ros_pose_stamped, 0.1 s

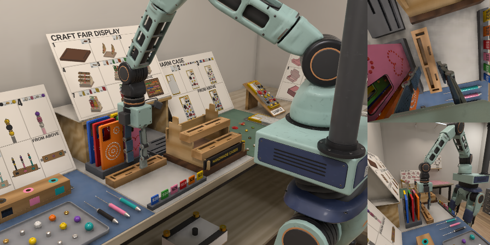R 534 152 55, 1 0 -100, -100 -1 -1, 53. Base. Camera -320 854 575, 64 -69 -34, -73 -68 0
pose: {position: {x: 0.5344, y: 0.1517, z: 0.0546}, orientation: {x: -0.709, y: 0.705, z: -0.003, w: 0.004}}
gripper: {position: 0.0526}
base: {forward: 0.0000, left: 0.0000, turn_left: 0.000}

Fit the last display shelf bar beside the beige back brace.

pose: {position: {x: 0.5334, y: 0.1508, z: 0.0471}, orientation: {x: -0.709, y: 0.705, z: -0.003, w: 0.003}}
base: {forward: 0.0000, left: -0.0002, turn_left: 0.000}
